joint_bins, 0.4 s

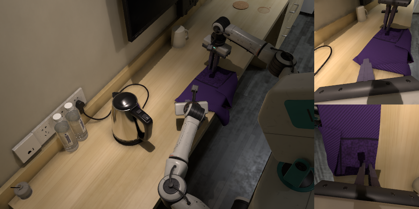R joints 96 55 -85 47 -96 95 -89, 552 -556 766, 8 -3 -100, 98 -17 9, 12. L joints 83 -11 -84 67 -123 48 31, 545 -289 769, 44 -63 -64, -82 -57 0, 0. Torso joints 127. Camera 151 481 1739, 39 -53 -75, -84 -54 -5

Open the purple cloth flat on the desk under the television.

127 158 130 175 130 132 143 24 127 134 125 161 109 141 159 0 128
